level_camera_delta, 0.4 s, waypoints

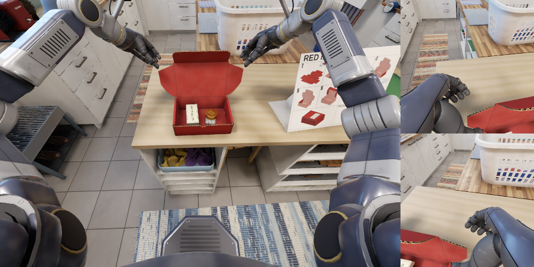R 172 296 558, -58 81 -11, 5 17 98, 67, tips 15 6 125, 21 87 126, 4 88 126, -13 88 121, -28 90 109. L -163 294 543, 59 81 -5, 15 -17 -97, 63, tips 15 -8 125, 21 -85 126, 4 -85 125, -13 -86 122, -28 -88 109. Base. Head 0 54. Camera 1426, 0 81 58, 100 0 0

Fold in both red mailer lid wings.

R482524496500500500481t500511500i500489500m500488500r500488500l500486501 L510513496500493499481t500489500i500511500m500512500r500512500l500513500 B500500500
